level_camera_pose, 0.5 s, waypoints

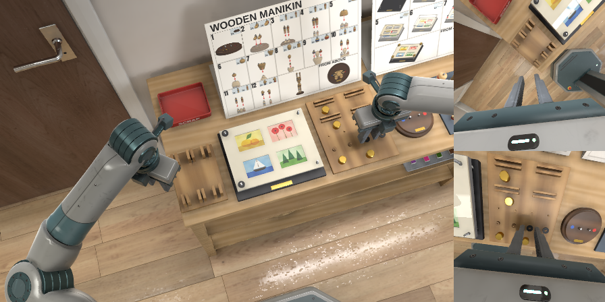R 332 1191 483, 0 100 0, 96 0 28, 27. L -211 1040 312, 0 100 0, 91 0 -40, 29. Base. Camera 1233, -5 94 35, 100 5 0
R583798371500600500596500528027 L447760328500600500591500460029 B500500500

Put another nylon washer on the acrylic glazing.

R583801371500600500596500528027
